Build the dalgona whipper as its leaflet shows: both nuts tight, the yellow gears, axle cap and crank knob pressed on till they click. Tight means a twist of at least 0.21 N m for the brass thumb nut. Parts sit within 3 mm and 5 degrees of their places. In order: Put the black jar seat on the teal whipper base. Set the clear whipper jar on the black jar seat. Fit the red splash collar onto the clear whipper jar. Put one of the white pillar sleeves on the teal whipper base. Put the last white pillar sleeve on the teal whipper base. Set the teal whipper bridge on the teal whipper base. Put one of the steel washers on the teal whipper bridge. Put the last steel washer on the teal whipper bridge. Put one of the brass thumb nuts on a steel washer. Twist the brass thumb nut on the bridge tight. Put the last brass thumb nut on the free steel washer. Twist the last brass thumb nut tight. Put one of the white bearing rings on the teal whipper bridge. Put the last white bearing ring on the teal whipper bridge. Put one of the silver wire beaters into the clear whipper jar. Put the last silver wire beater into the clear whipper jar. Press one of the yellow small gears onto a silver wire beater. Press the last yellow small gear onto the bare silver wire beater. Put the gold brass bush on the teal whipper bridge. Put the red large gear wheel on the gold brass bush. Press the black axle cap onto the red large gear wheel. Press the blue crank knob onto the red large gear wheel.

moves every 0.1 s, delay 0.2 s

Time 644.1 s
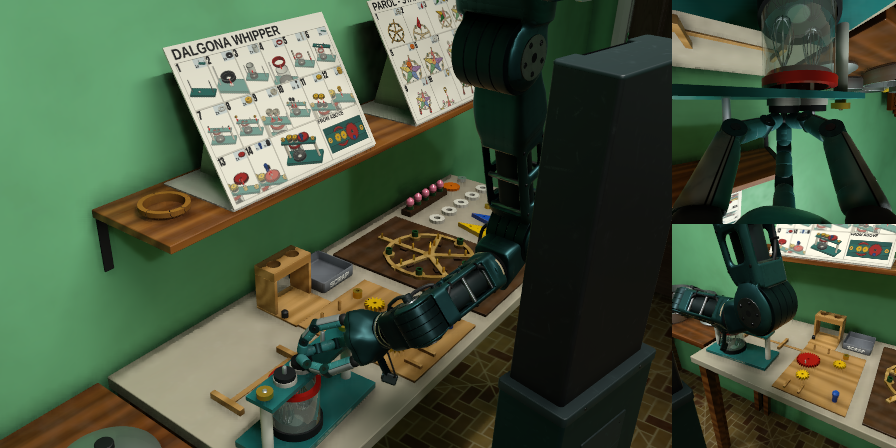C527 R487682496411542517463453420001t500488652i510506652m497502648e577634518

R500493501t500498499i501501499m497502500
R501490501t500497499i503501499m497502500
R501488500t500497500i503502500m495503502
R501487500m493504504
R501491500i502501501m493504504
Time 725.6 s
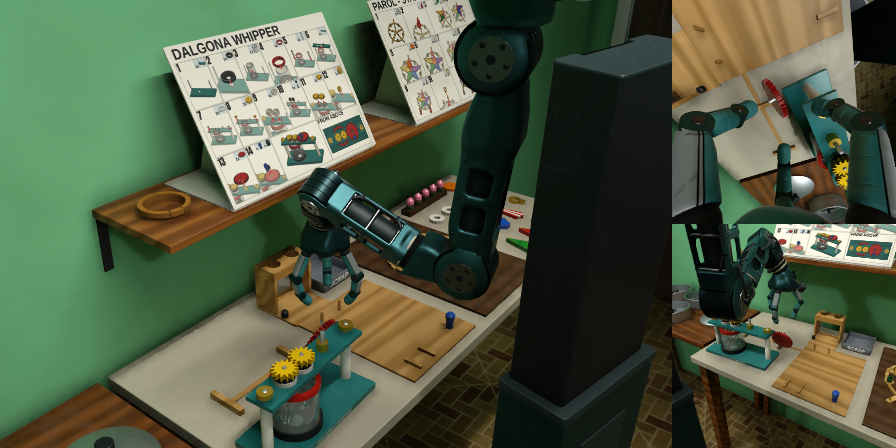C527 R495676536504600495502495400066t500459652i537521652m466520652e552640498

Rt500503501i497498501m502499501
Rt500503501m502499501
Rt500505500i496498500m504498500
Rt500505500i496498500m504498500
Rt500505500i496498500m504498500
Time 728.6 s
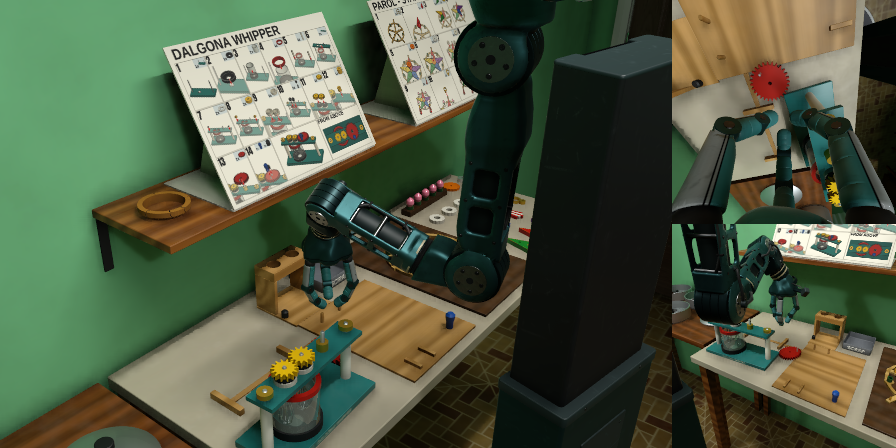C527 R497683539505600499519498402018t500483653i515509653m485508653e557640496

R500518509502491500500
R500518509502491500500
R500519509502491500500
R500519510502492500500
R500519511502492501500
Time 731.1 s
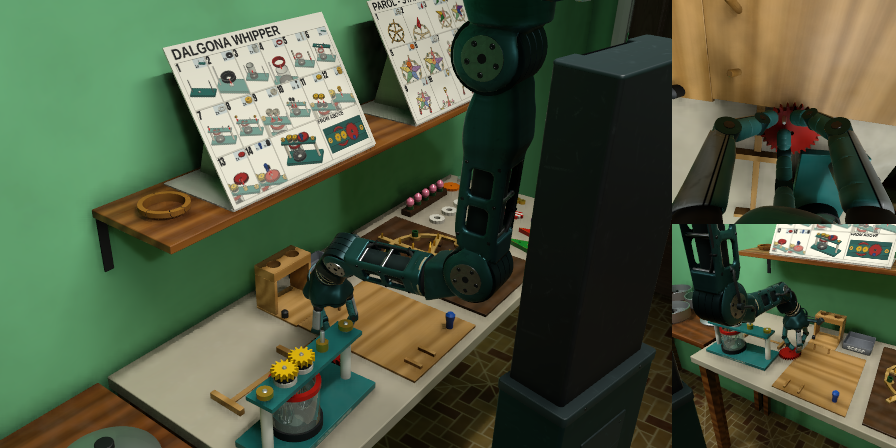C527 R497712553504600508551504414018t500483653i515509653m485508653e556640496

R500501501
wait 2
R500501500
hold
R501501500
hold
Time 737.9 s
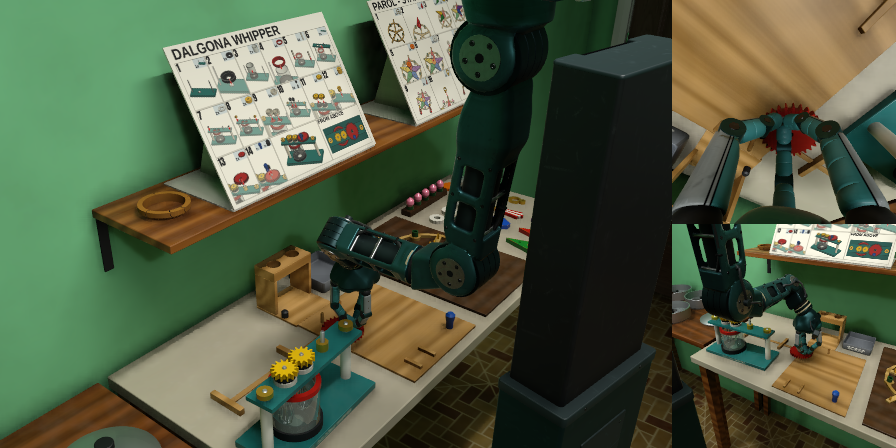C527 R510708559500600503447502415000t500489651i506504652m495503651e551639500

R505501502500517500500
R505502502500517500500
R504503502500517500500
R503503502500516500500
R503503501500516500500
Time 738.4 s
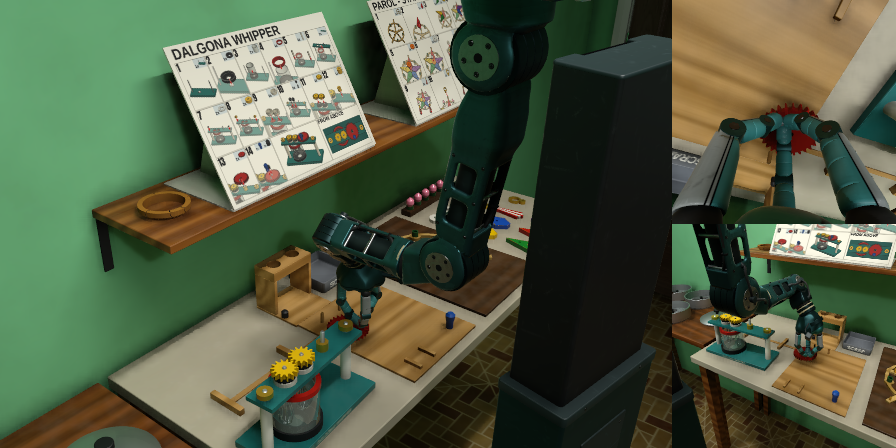C527 R513709560501600502423502436000t500489651i506504652m495503651e547639504

R503502501500516500500
R503502501500514500500
R503502500499513500500
R501501499500513500500
R501501499500513499500
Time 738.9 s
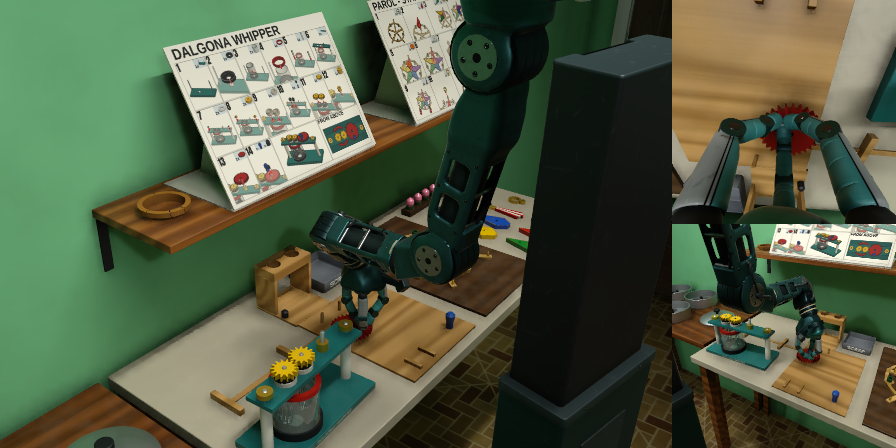C527 R514710560501600501408502460000t500489651i506504652m495503651e544638508

R500502499500512500500t500517490i482491488m515493490
R499502499500510500500i482491488m515493490
R499501499500509500500i482491488m515493490
R500501499499508500500i482491488m515493490
R500500499500505500500i482491488m515493490
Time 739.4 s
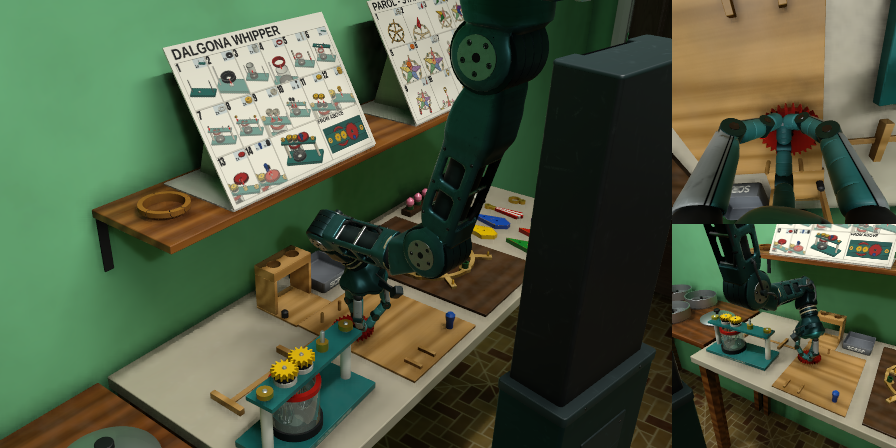C527 R514711559502600501402502480000t500489651i506504652m495503651e541637510

Ri482491488m515493490
Ri482491488m515493490
Ri482491488m515493490
Ri482491488m515493490
R500502500i482491488m515493490
R500503500i482492488m515493490
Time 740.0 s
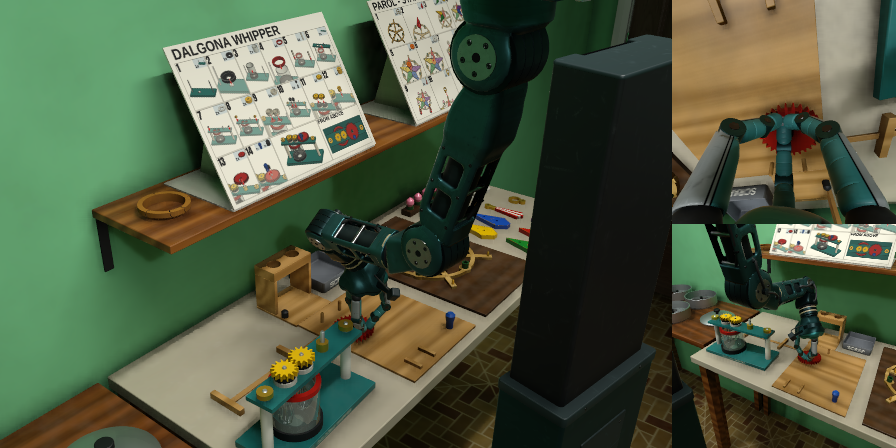C527 R514711559502600501401502485000t500489651i506504652m495503651e541637511

R500503500i482492488m515493490
R500502501i482492488m515493490
R500502500i482492488m515493490
Ri482492488m515494490
R500501500i482492488m515494490
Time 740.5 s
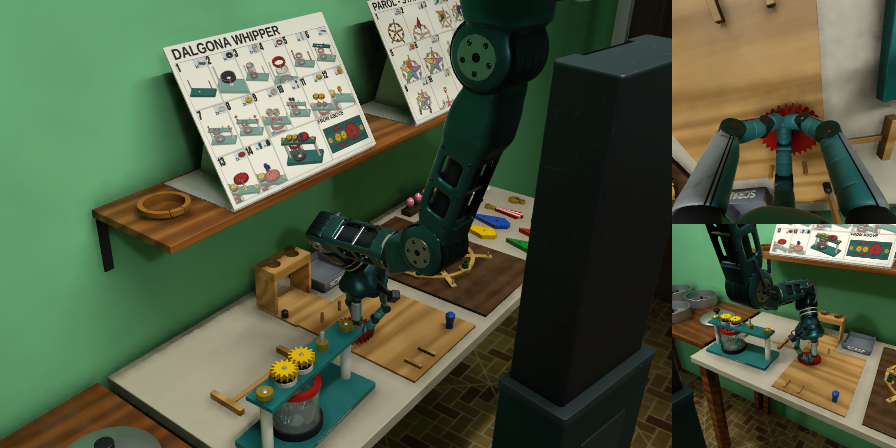C527 R514713559502600501401502485000t500489651i507504652m495503651e540637511

R500501500i482492488m515494490
Ri482492488m515494490
R499501500i482492488m515494490
Ri482492488m515494490
R500500500i482492488m515494490
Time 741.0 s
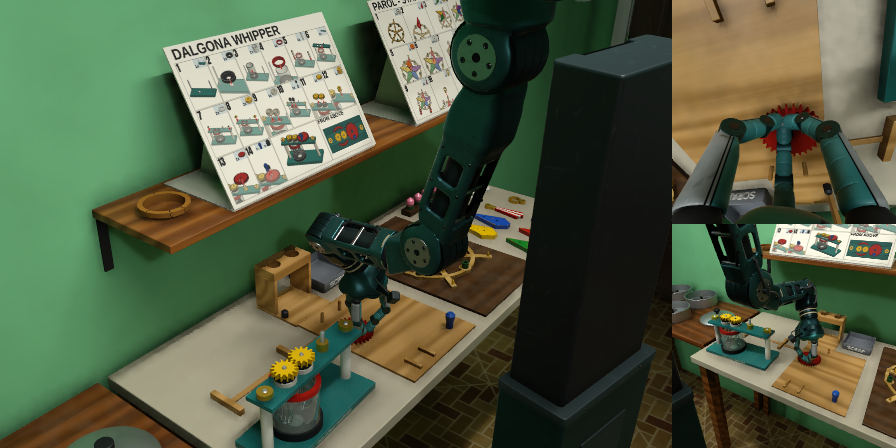C527 R514713559502600501401502485000t500489651i506504651m495503651e540637511

Ri482492488m515494490
Ri482492488m515494490
Ri482492488m515494491
Ri482492488m515494491
Ri482492489m515494491
R500500499t500516491i484493490m514495492
Rt500507497i492497496m506498497
R500499500t500499500i499500500m500500499
R500498500i501500500m499500500
R500497500t500499499i501501499m499501499
R500497501499495501500t500499499i502501499m499501499
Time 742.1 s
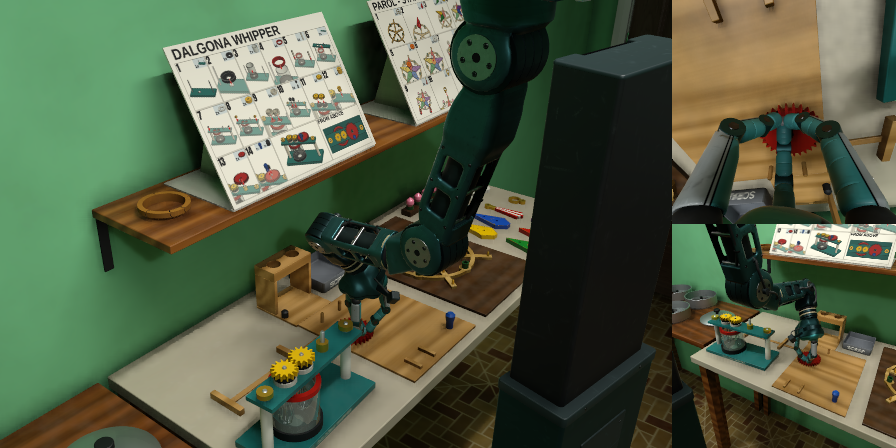C527 R514713559502600501401502485003t500487652i508504652m494504652e540637511

R500498501498487502500t500497500i503502500m497502500
R501499500498483502500t500493500i507504500m492505501
R501500500499482501500t500495501
R500500500500481500500t500498501i504503501m494503501
R500500500500481500500t500501501i502501501
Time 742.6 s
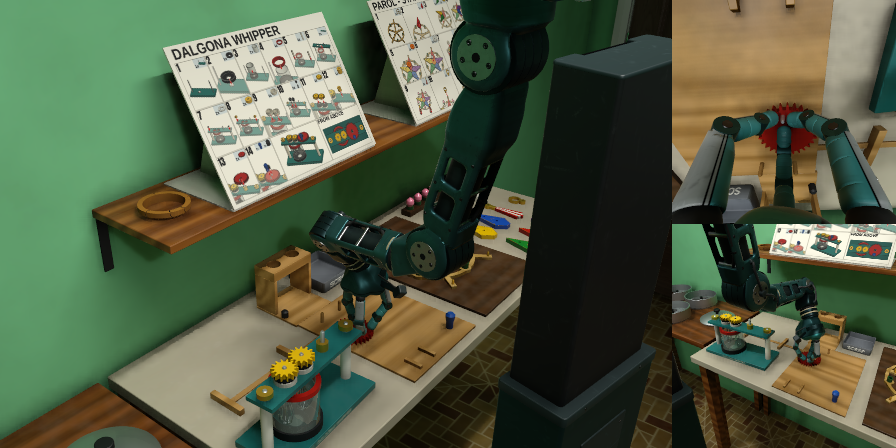C527 R514712559500600499407499463017t500481652i514508652m487507652e543638508

R501501499500482500500
R501500499501482501500
R501500499501482500500
R500499500500482500500
R500499500500481500500
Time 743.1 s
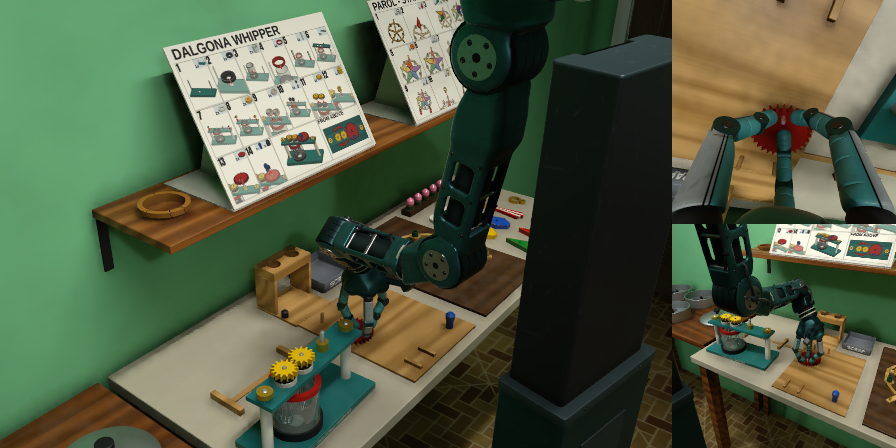C527 R515712559500600499425500433019t500482653i516509653m485509652e548639503

R501500500500482500500
R501500500500482500500
R500499500500482501500
R500499499500482501500
R500500500500482500500
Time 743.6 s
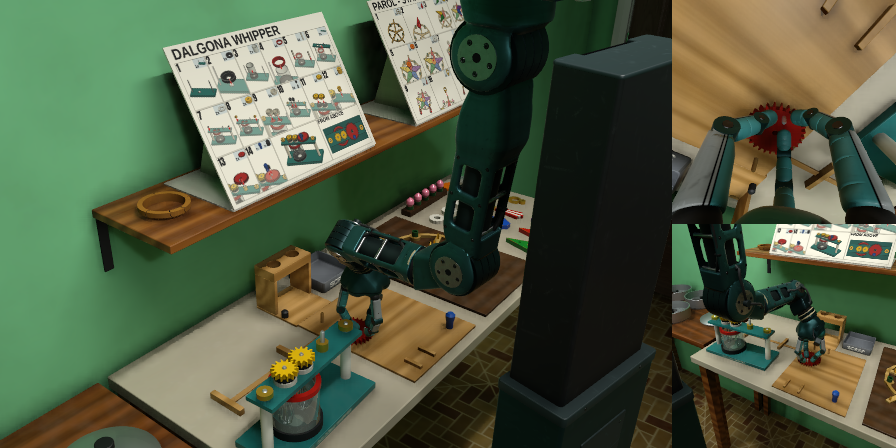C527 R515712559501600499453499412019t500482653i516509653m485509652e552640499

R501501500501482500500
R500500500501482501500
R500500500500482500500
R500500500500482500500
R500500500500481500500
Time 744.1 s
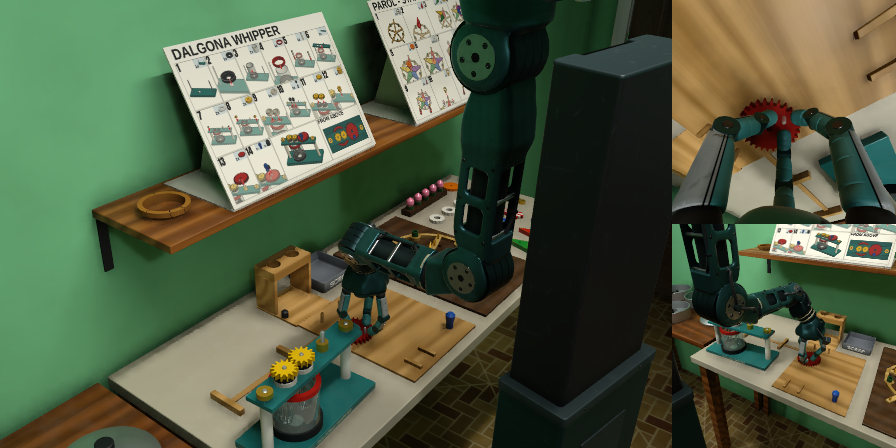C527 R515712559501600499485499401019t500482653i516509653m485509652e556640495

R500500500500481500500
R500500500500482500500
R500500500500482501500
R500500500500482501500
R500499499500482500500
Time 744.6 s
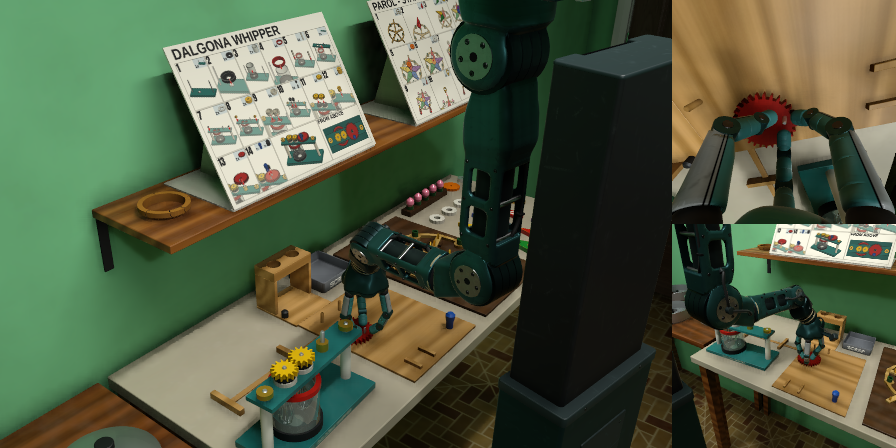C527 R515712559501600499520499402019t500482653i516509653m485509652e559640492

R500499500500487500500
hold
hold
hold
Rt500504500i497498500m503498500
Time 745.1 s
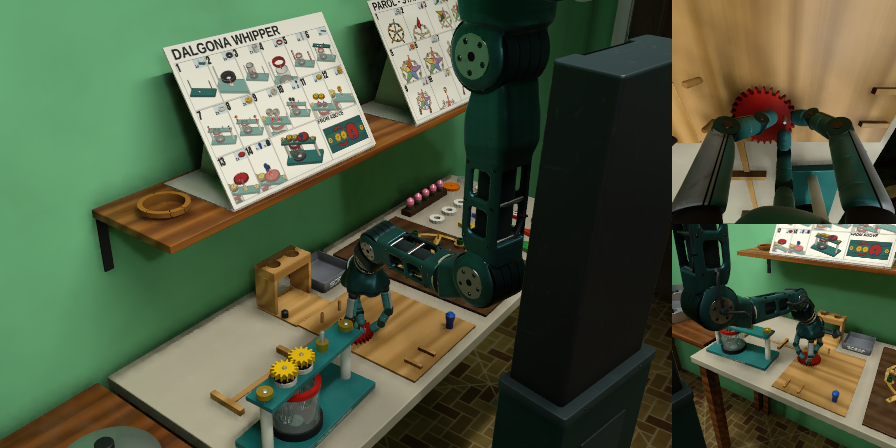C527 R514711559501600500538499407019t500482653i516509653m485509652e559639491

R500501500t500504498i496497498m504498498
R500502500t500501500i499500500m501500500
R500503500t500502499i497498499m503498499
R500503501t500508497i490494495m510494495
Rt500499500i501500500m499500500
R500501500t500503499i495497498m505497498
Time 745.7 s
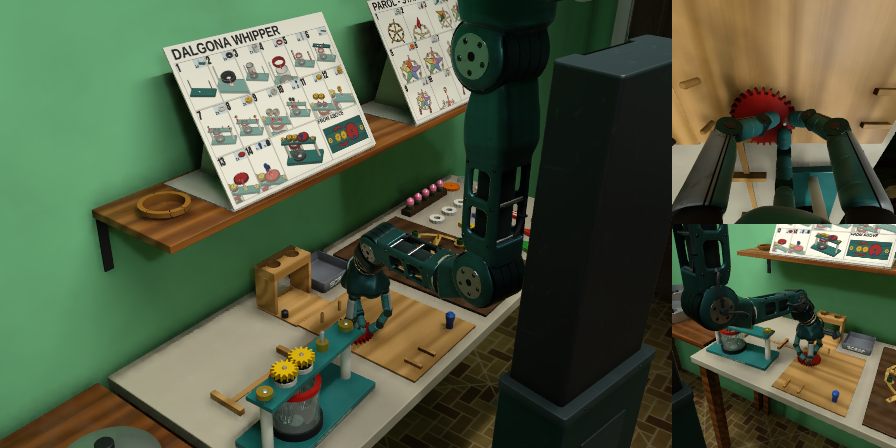C527 R515713559501600500538499407007t500488651i510506651m490506651e559639491

Rt500496502i505503503m495503503
R500501500t500501500i498499500m501499500
Rt500506497i493496496m507496496
R500500501t500499501i502501501m498501501
hold
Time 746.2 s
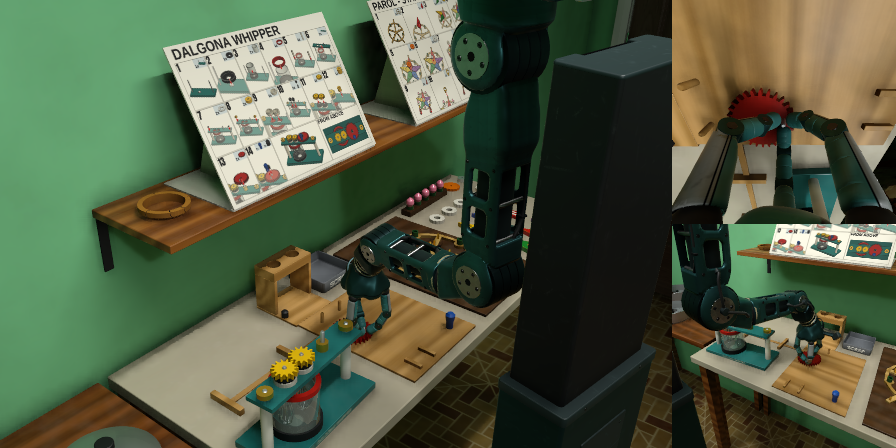C527 R515713559501600500538499407004t500489651i508505651m492505650e559639491

R500500500t500496502i505503502m495503503
R500501499t500498501
Ri501500500m499501500
R500500500
hold
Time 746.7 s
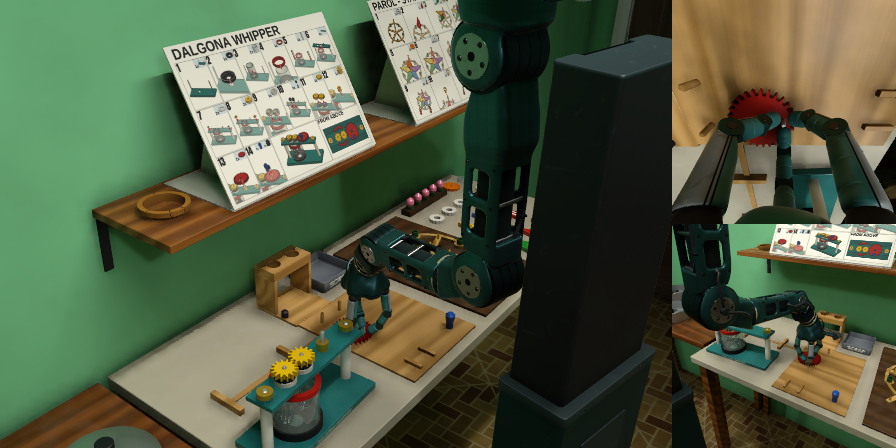C527 R515713559501600500538499407012t500486652i513507652m488507652e559639491

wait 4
R500501500t500504500i497498500m503498500
Rt500505500i496498500m504498500
R500501499t500505500i496498500
Rt500505500i496498500m504498500
Rt500499500i499500500m504498500
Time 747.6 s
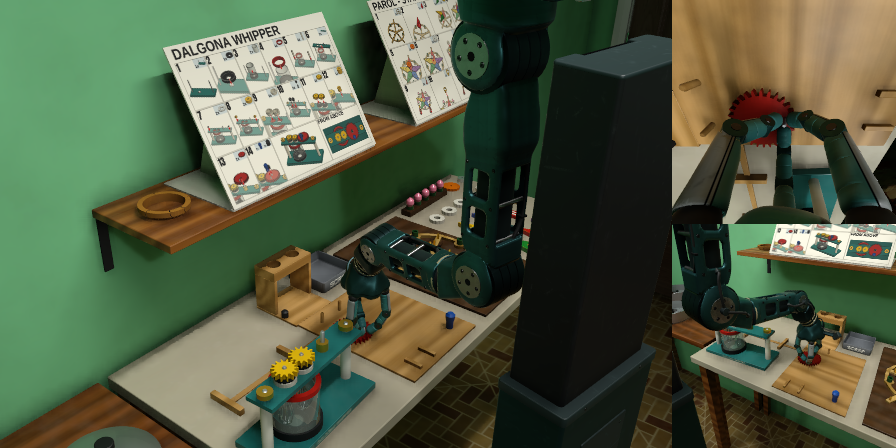C527 R514713560501600500538500407005t500490653i510506652m490506652e559639491

Rt500501499i499499499m501499499
Rt500508496i491495495m508495495
Rt500515492i483490489m515491489
Rt500515492i481489488m517490488
R500501500t500515491i481489487m518490487
hold
Rt500516491i480488486m519489487
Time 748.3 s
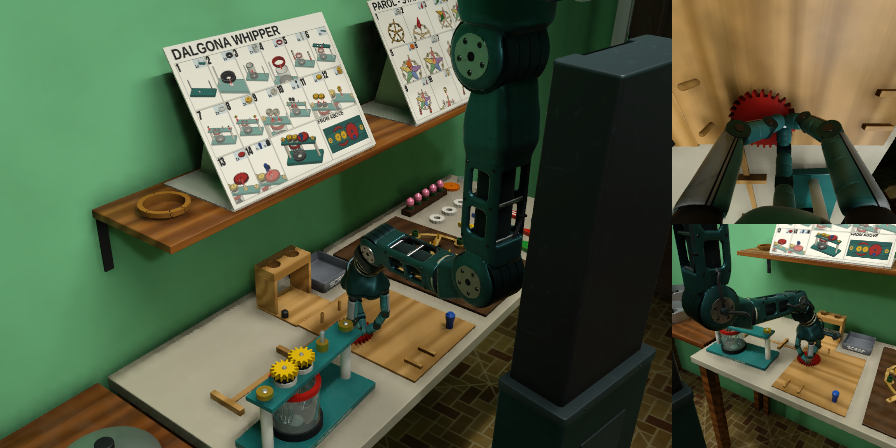C527 R514713559501600500538499407000t500493652i508504652m493504651e559639491

Rm519489486
R500499500
R500498500
R500496500
R500495500
R500493500
R499492500
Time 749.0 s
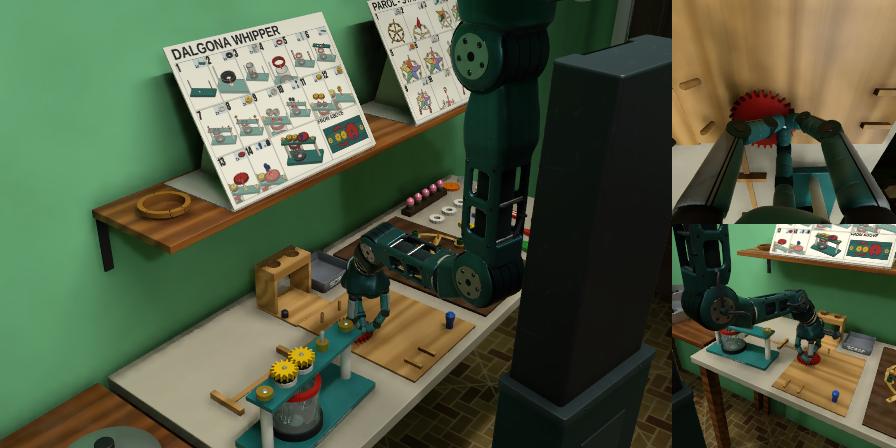C527 R515712559501600500538499407000t500493652i508504652m493504651e559639491

R499492500
R500493499
R500495500
hold
hold
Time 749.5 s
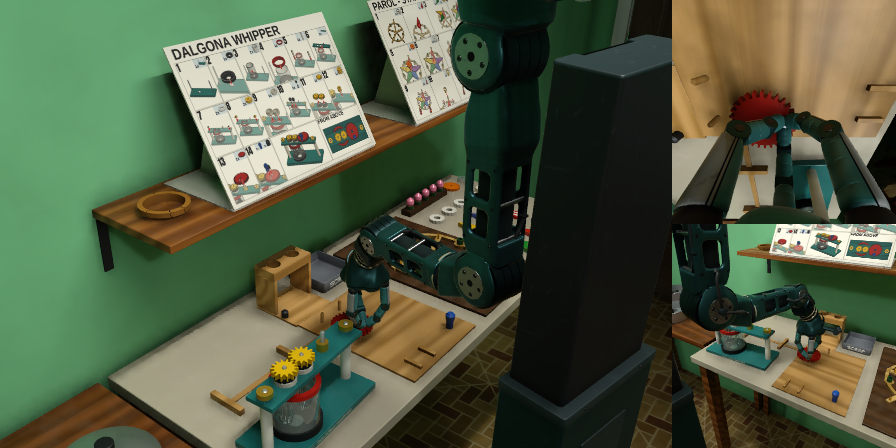C527 R514708559501600500538499407000t500493652i508504652m493504651e560639491

hold
R500497499
R499493497
R498490496
R498488495
R497485493500501500500
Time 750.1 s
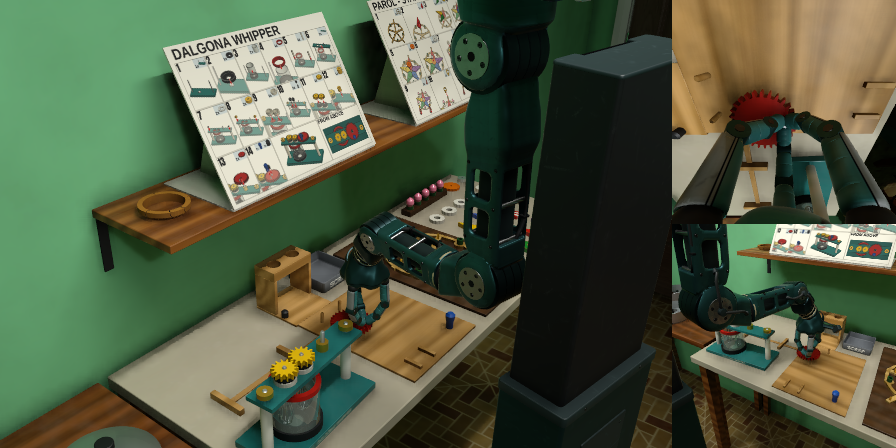C527 R514706558501600500538499407000t500493652i508504652m493504651e561639490

R495483492
R494481491500502500500
R494481490500502500500
R494481489500502500500
R494482489500502500500
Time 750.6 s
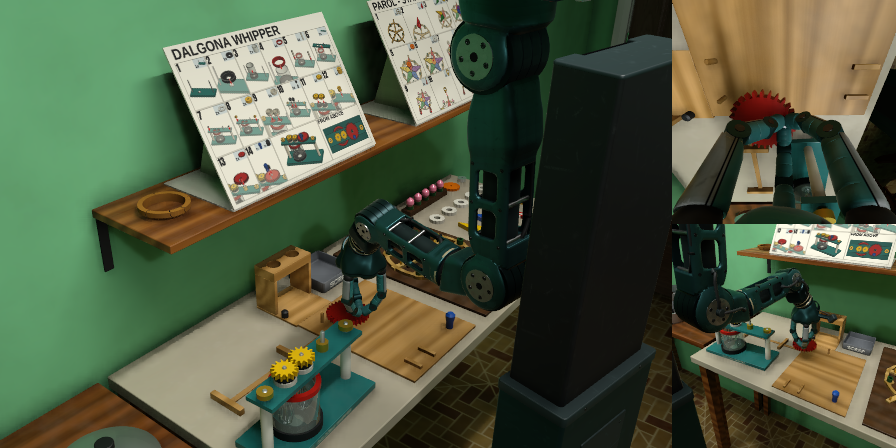C527 R511696554501600500535500406000t500493652i508504652m493504651e563639489

R495482488500502500500
R496483487500502500500
R496483488500502500500
R495483488500502500500
R494483487499502500500
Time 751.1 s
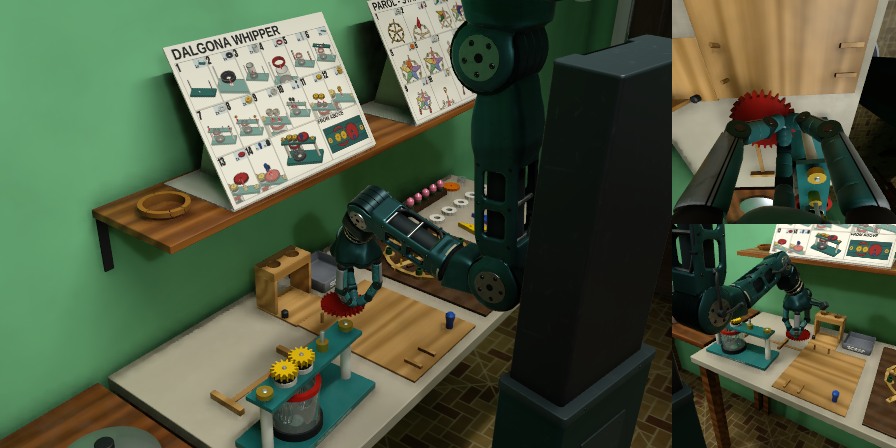C527 R509687547501600501532501405000t500493652i508504652m493504651e565639489

R494484487499502500500
R494485486500502500500
R495486483500502500500
R495486482500502500500
R496487483
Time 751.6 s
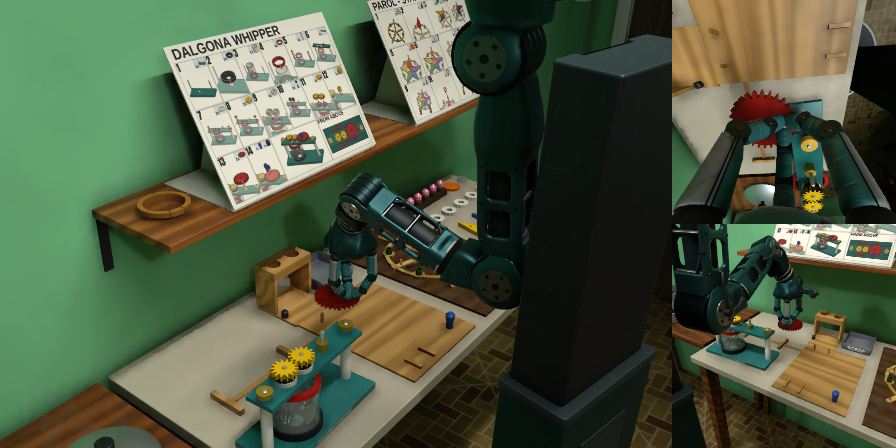C527 R506678539501600501528501404000t500493652i508504652m493504651e566639490

R495489483499501500500
R495491482499502500500
R495492481
R496493481500501500500
R497494480500501500500
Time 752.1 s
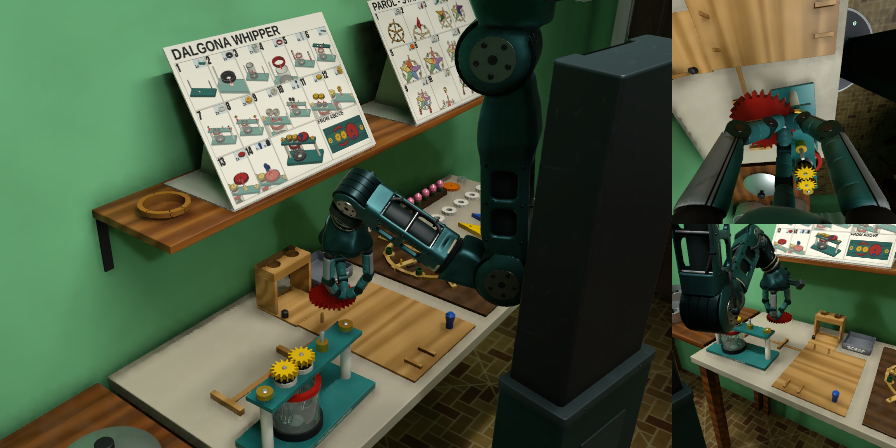C527 R504672529501600501525501403000t500493652i508504652m493504651e566639493

R497495480
R496497479
R496498478500501500500
R496499478
R496501478
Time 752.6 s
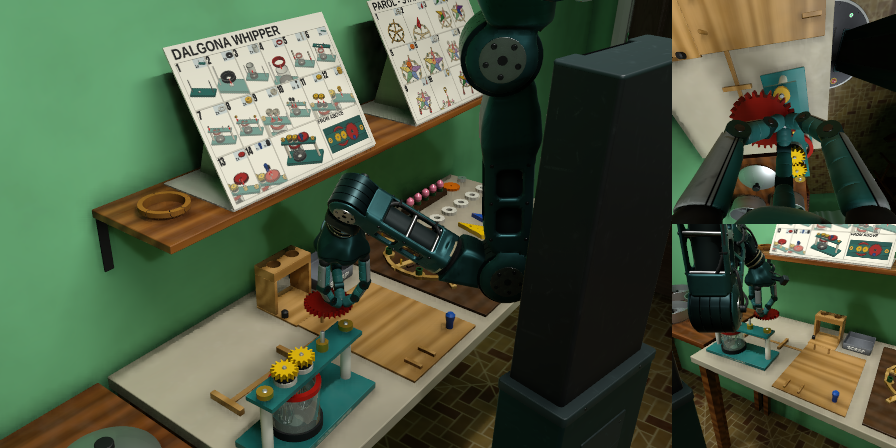C527 R502670518500600502524501403000t500493652i508504652m493504651e566639496

R497502481
R499502484
R499502486
R499502488
R499502491
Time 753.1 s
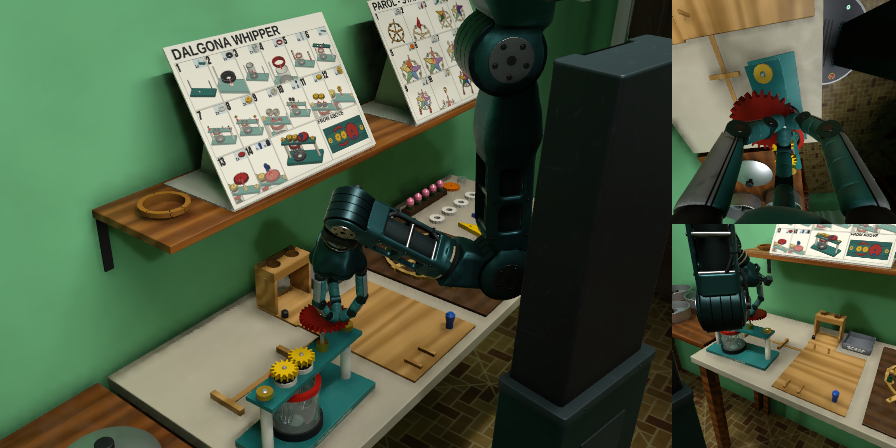C527 R501671508500600502523501403000t500493652i508504652m493504651e565639498

R499501495
R499500498499499500500
R500500499
R500500500
hold
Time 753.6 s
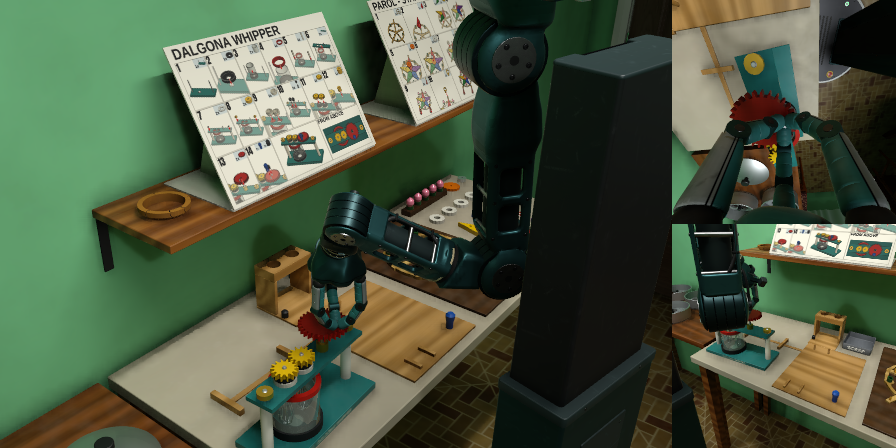C527 R500672505501600501524500403000t500493652i508504652m493504651e564639498

hold
R500501500
R500503501501501501500
R500504501
R500504501
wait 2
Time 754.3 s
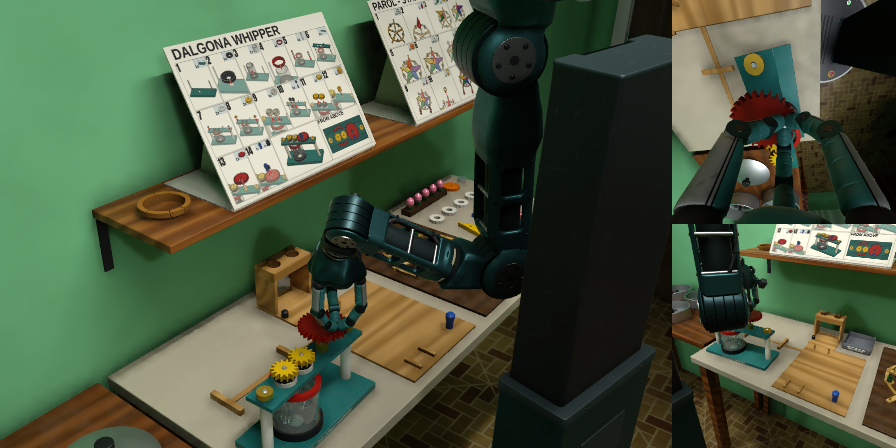C527 R500673506500600501523501403000t500493652i508504652m493504651e565639498

hold
R500500500
R500501499
hold
R500501500
R500501501
R500501500
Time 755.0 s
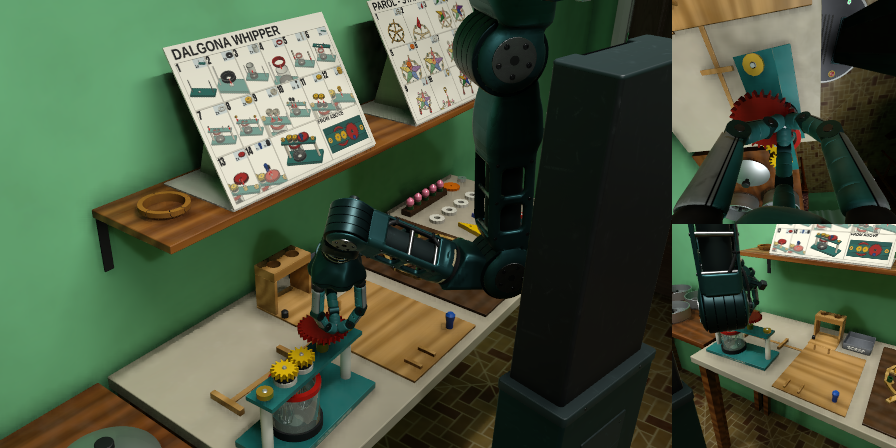C527 R500674506500600501523501403000t500493652i508504652m493504651e565639498

R500501499
hold
R500501500
hold
R500501500
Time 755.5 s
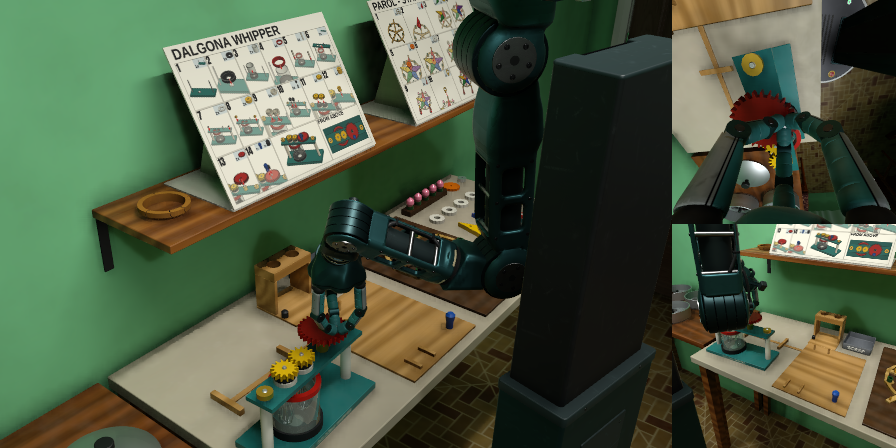C527 R500674506500600501523501403000t500493652i508504652m493504651e566639498

R500501500
R500501500
R500501500
R500501500
R500501501
